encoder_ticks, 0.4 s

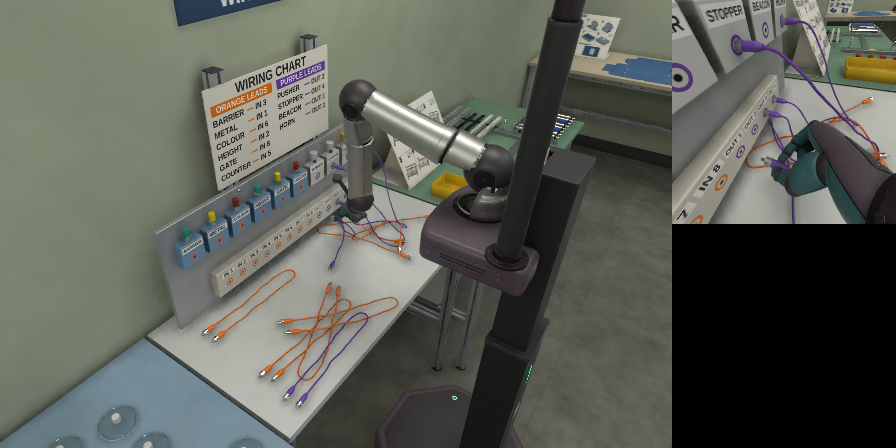R joints -11 71 -14 104 43 -31 67, 566 -98 98, 59 14 -80, 5 -99 -13, 1, tips 19 36 124, 16 57 124, 6 45 62, -10 43 55, -22 42 51. Torso joints 931. Base. Camera -253 1022 1055, 49 -66 -58, -80 -59 0
1925,2858,1887,3236,2542,1694,2811,1,19,36,124,16,57,124,6,45,62,-10,43,55,-22,42,51,931,0,0,2048

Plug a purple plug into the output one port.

1900,2909,1853,3133,2659,1763,2749,0,19,50,119,18,44,119,6,45,62,-10,43,55,-21,41,51,932,0,0,2048
